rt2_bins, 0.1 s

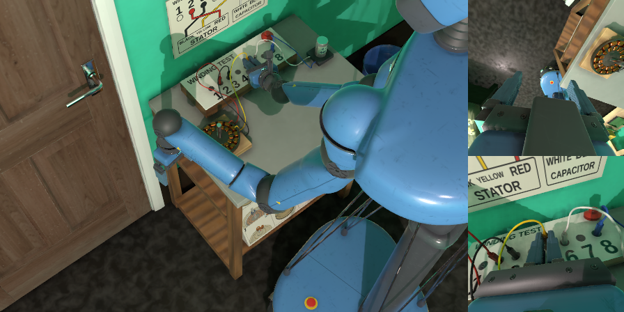R 676 -205 87, 88 -33 -33, -35 -94 0, 11. L 529 296 203, 0 0 -100, 0 -100 0, 94. Base. Camera -153 822 1675, 34 -39 -86, -76 -65 -1

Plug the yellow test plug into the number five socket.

0 128 127 126 128 128 128 255 128 128 128 128 128 128 0 128 128 128
